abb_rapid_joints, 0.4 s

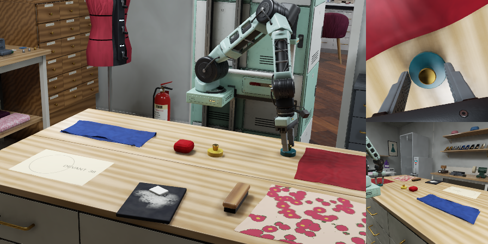R joints -80 42 -34 111 52 34 110, 502 301 35, 2 17 -99, 99 -17 -1, 52. Torso joints 698. Camera 2324 608 724, -88 -36 -32, -39 92 3
MoveAbsJ [-79.9,41.7,-33.8,110.9,51.9,34.3,110.4], vmax, fine, tool0;
g_MoveTo 51.9;
Set_torso [698.1];

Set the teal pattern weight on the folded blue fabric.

MoveAbsJ [-79.9,41.7,-33.8,111.0,51.9,34.2,110.3], vmax, fine, tool0;
g_MoveTo 13.0;
